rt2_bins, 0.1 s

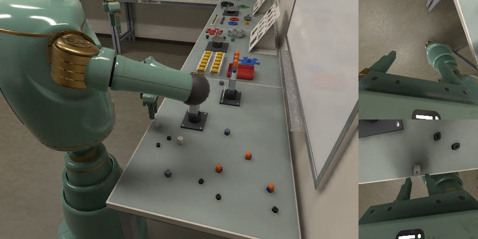R 307 -22 74, 0 1 -100, -57 -82 -1, 36. L 292 438 304, 0 0 -100, 0 -100 0, 110. Base. Camera 46 -850 711, 33 72 -61, 91 -42 0

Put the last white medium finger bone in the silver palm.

0 129 128 128 128 128 124 172 128 128 128 128 128 128 0 128 128 128
